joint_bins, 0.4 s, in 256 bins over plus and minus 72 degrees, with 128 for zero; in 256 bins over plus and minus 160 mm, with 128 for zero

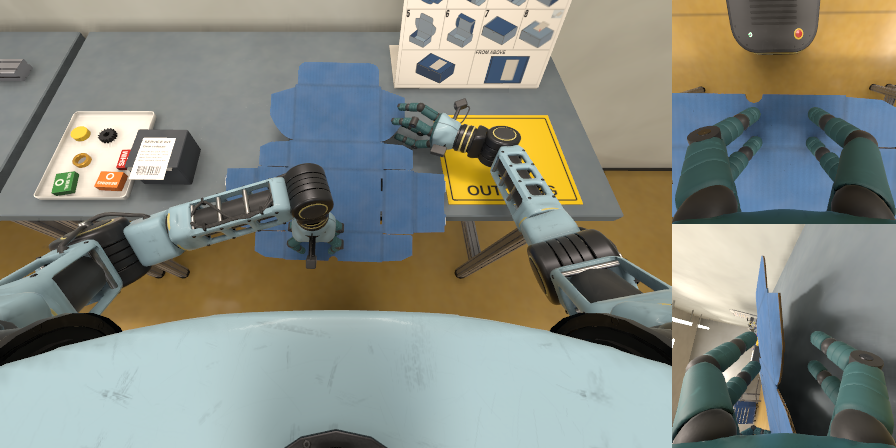R joints 29 25 -22 53 118 -59 63, 615 -160 890, 47 86 -18, 19 -30 -94, 55, tips 19 -36 131, 19 35 131, -19 36 131, -19 -35 131. L joints 37 26 -73 111 43 -97 -16, 332 42 823, 0 0 -100, 2 100 0, 49, tips 19 33 132, 19 -33 131, -19 -33 131, -19 34 131. Torso joints 742. Base. Head 0 66. Camera 113 -1 1418, 41 0 -91, 0 -100 0

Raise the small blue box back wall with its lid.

135 120 126 118 126 130 125 125 128 128 128 128 128 128 128 128 128 128 128 128 128 128 128 128 128 128 128 113 128 128 128 128 128 128 128 128 128 128 128 128 128 128 128 128 128 128
